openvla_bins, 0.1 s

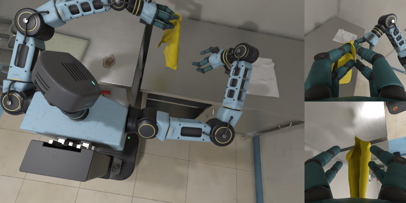R 230 -192 823, -50 -8 86, -61 74 -29, 56, tips 18 -36 131, 19 36 131, -19 36 131, -19 -36 131. L 81 -317 686, 92 20 35, 7 78 -63, 0, tips 19 -1 130, 19 -14 130, -19 -7 131, -19 3 131. Camera 1822, 9 -35 -93

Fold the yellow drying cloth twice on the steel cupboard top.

128 128 128 128 128 128 128 128 128 128 128 128 128 128 128 128 128 128 128 128 128 128 128 128 128 1 128 128 128 128 128 128 128 128 128 128 128 128
